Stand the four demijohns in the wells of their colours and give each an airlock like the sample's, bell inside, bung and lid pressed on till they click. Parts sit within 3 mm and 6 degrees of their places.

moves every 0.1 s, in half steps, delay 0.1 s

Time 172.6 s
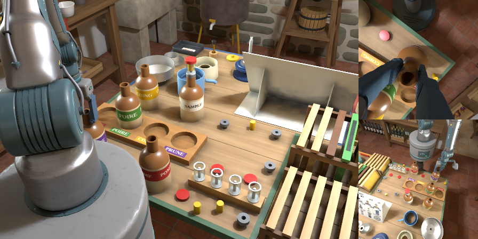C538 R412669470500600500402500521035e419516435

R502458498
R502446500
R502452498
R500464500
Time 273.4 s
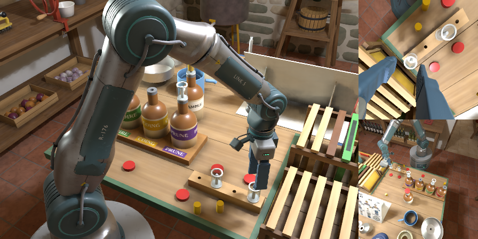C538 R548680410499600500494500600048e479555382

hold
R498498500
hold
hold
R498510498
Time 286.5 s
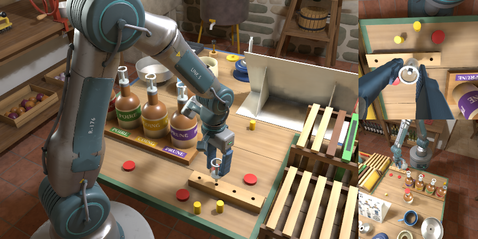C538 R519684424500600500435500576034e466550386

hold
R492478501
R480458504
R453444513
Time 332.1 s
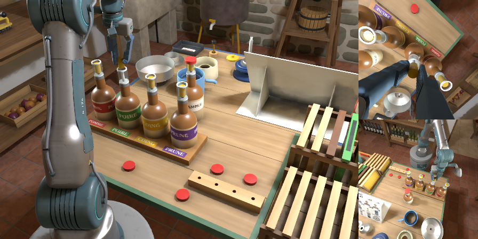C538 R443636508494600501402494520021e439556413

R498518498
R496520498
R498512498
R500502498502500500514
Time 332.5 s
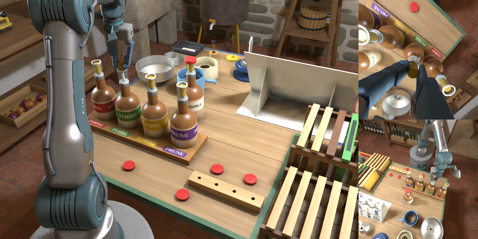C538 R442641508494600501402494520021e439556414

R500498498502500500513
hold
hold
hold
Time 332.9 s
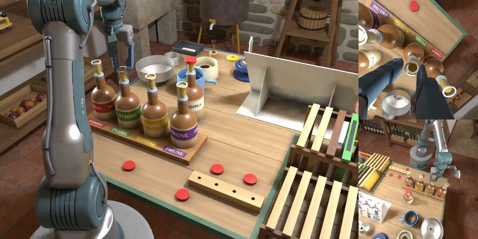C538 R442641508494600502402494520034e439556414

hold
hold
hold
hold
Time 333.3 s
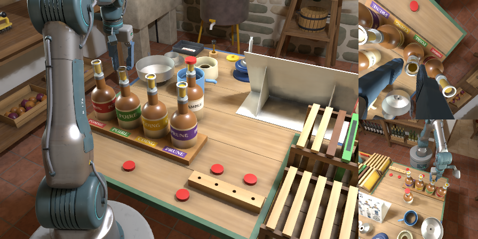C538 R442641508494600502402494520034e439556414

R501478494
R504460485
R516458460
R529470431500500500520
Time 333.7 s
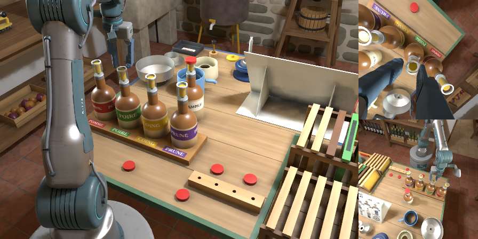C538 R442638507494600502402494520034e439555412

R539492409
R542514401
R544530401
R546534401
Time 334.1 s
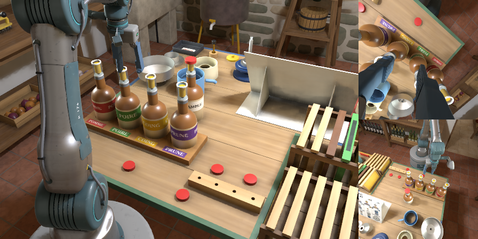C538 R449635492494600502402494520053e440548396

R550536404
R554538408498500500500
R563540417
R572540424
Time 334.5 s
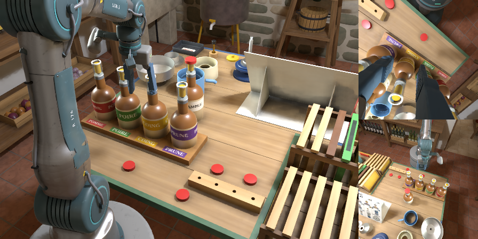C538 R459643471493600502402493520054e440545383

R582540435
R589540444
R596540454
R599540463
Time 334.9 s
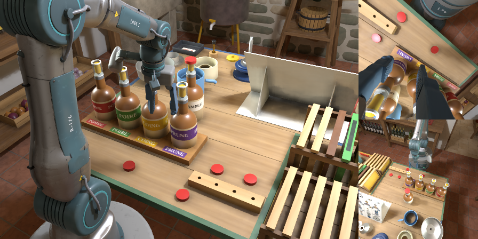C538 R478654455493600502402492520054e443544379

R601542471
R600544475500500498500
R594554476
R586568479
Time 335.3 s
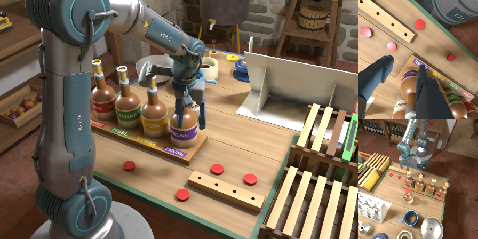C538 R500663448492600502402492520054e453547386

R571582484
R557592488500500498500
R537598490
R523598493
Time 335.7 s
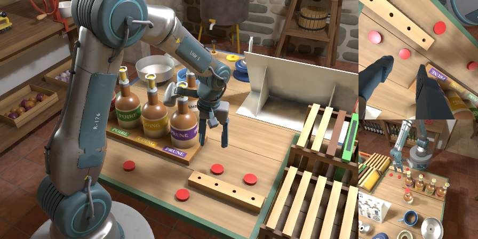C538 R516681444492600502402491520054e468553395

R510580497
R504554500
R500526500
hold
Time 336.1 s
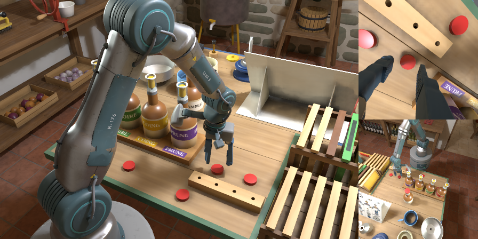C538 R519698443492600502402492520054e478560402

hold
hold
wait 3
R496498500
hold
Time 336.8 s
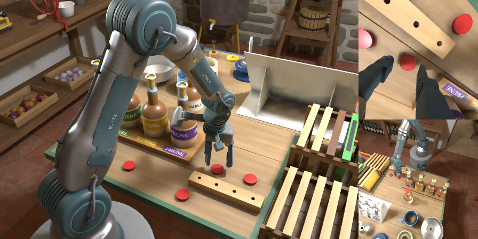C538 R519699443493600502402492520054e478561403

hold
hold
R500506498
R502518498
R502528498
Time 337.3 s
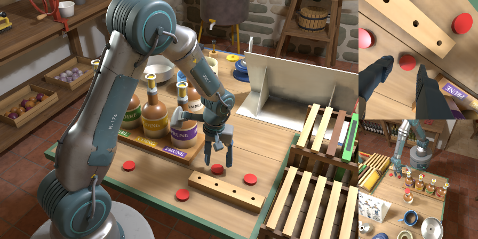C538 R519700444493600502402492520054e479561403

R500532498
R498526498500500500500
R498516498500500500481
R500506498
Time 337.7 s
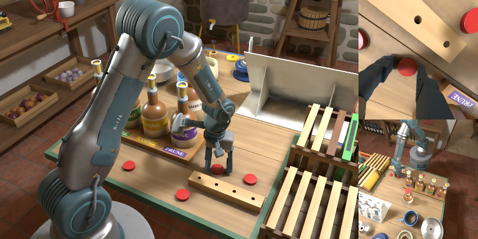C538 R519706443492600502402492520054e482565406

R502500498
hold
hold
hold
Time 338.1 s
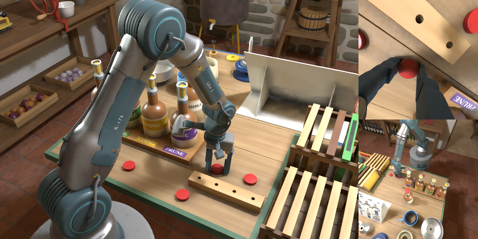C538 R520708443492600502402492520042e483565407

R498498498500500500490
hold
R498488500
R498470500
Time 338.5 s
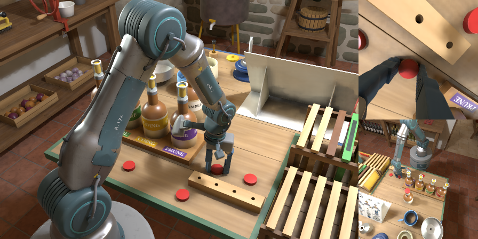C538 R520708443492600502402492520041e483565407

R498456498
R498450498
R498460498
hold
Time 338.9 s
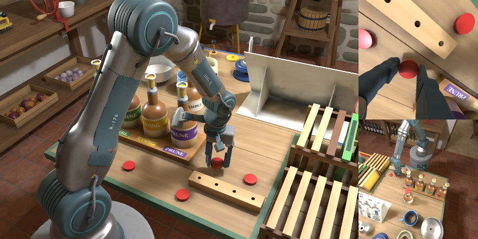C538 R520699443493600502402492520041e479561403

R500494498
hold
R498496498
hold
hold
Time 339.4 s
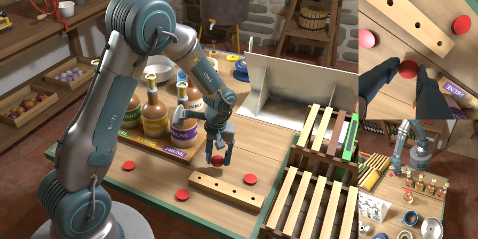C538 R520698443492600502402492520041e478560402

hold
R498498498
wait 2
R498476498500502500500
R498452498500504500500
R498422500500506500500
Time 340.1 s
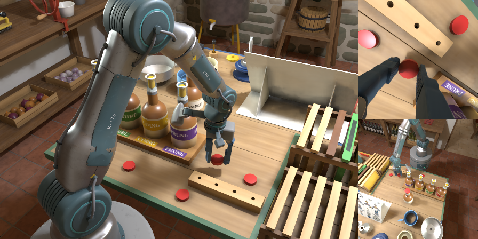C538 R520697443492600502402492521041e477560401

R498402500500506500500
R496388502500508500500
R496386504500508500500
R491386513498508502500
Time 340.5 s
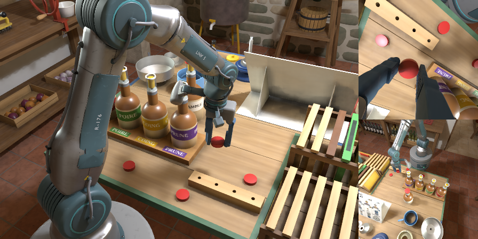C538 R519674444493600503404493526041e468553393

R486390522498510502500
R476396535500510500500
R467402548500510500500
R458414563500510502500
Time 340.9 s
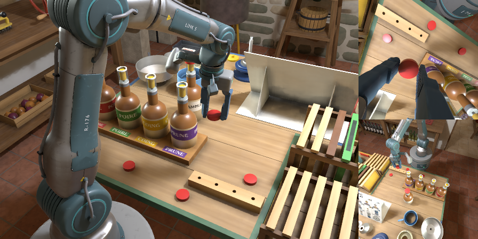C538 R516651450493600503406493533041e459548387

R454426573500510502500
R448440580500510502500
R443450585500508502500
R443462585502508500500
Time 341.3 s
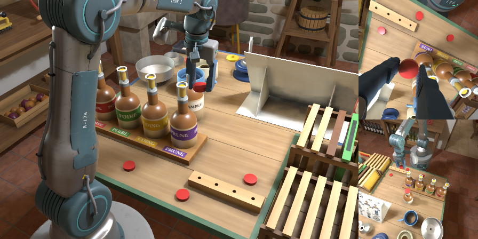C538 R507637464493600502409493540041e455548390

R446474580502508500500
R460496559
R476514535502502502500
R489514513
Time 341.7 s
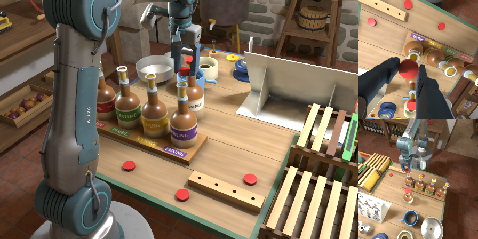C538 R496633481494600503411493544041e454550397

hold
hold
R498498498
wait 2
R493510489
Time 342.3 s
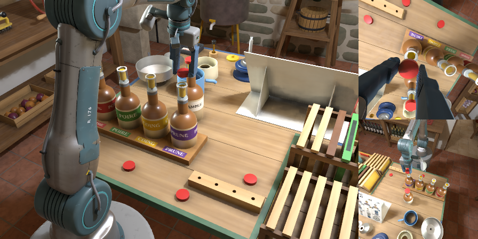C538 R495634482493600504411492545041e454551398

R488524479
R488526479
R492522485
R495518492
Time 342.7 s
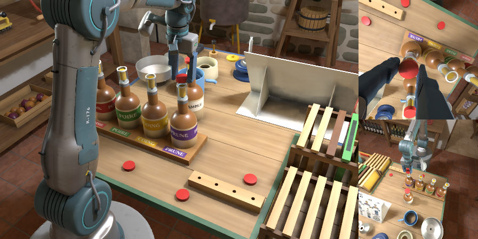C538 R494638479493600504411492545041e453550397

R498516496
R498516498
R498516498
R498508498
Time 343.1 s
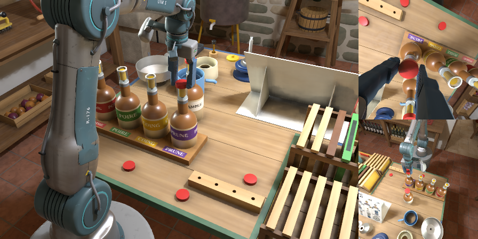C538 R493643479493600504411492545041e453550397

hold
hold
R498498498
R498490498
R498488498
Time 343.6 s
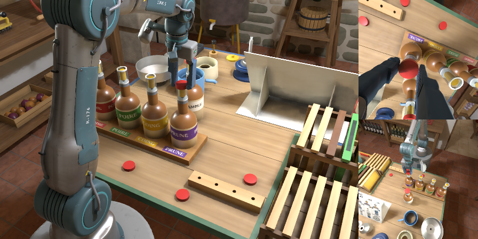C538 R493643479493600504411493545041e453550397

hold
hold
hold
R498502498500500500505
R498508498500500500508
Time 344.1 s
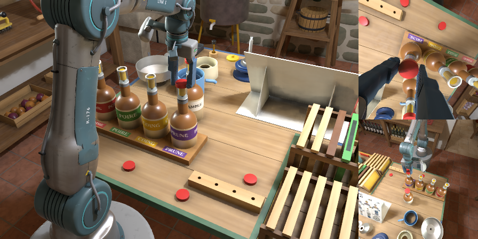C538 R493642479493600504411492545041e453550397

hold
hold
R498498498
R498498498500500500514
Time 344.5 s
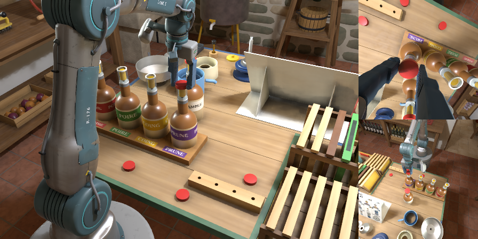C538 R493643479493600504411492545041e453550397

hold
R498498498500500500487
hold
hold
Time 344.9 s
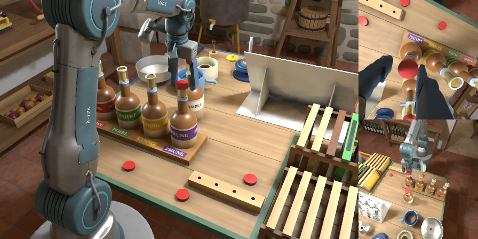C538 R493643479493600503411492545055e453550397

hold
R498498498500500500512
hold
hold
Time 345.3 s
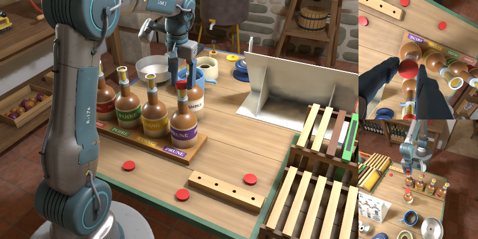C538 R493643479493600503411492545042e453550397

hold
R498494498
R496480498
R496462496
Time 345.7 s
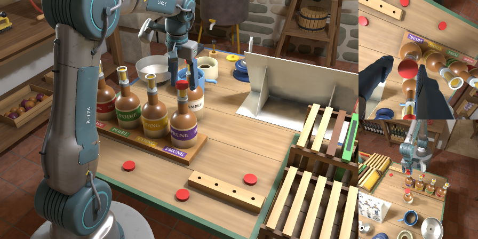C538 R493643479493600503411492545054e453550397

R507450487
R525452475
R548474457
R562498441
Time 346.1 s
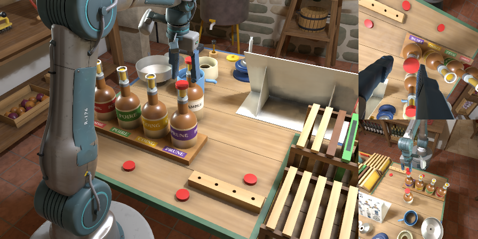C538 R496634476493600504411492545054e453549394

R569520432
R569532432
R569540434
R570542436
